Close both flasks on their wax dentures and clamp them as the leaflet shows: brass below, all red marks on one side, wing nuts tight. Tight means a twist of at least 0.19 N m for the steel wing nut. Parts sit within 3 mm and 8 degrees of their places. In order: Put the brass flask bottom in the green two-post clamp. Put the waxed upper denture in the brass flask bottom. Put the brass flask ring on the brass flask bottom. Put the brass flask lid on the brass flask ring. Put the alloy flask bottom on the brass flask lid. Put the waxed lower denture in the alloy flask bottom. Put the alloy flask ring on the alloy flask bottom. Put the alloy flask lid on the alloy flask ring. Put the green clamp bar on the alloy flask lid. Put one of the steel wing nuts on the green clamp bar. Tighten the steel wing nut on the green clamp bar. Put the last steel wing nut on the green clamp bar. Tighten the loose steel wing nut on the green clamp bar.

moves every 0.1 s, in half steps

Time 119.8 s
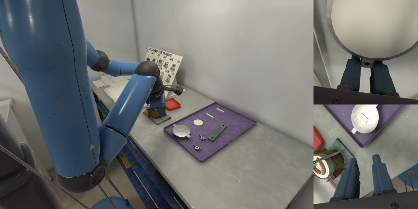C532 R499599396519591537499538407023e453573308 L463639515477591535416499446019e426553442

L500512500
L500502500
hold
hold
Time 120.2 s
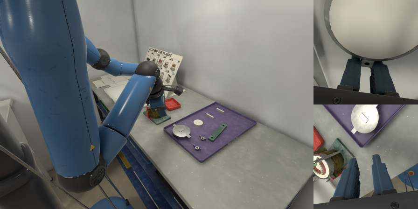C532 R499599396519591537499538407023e453573308 L463641515477591535416499446019e427552443

L500500500500500500515
hold
hold
hold
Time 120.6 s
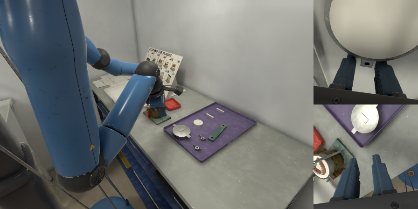C532 R499599396519591537499538407023e453573308 L463641515477591535416499446034e427552443

hold
hold
L502488494
L507468486
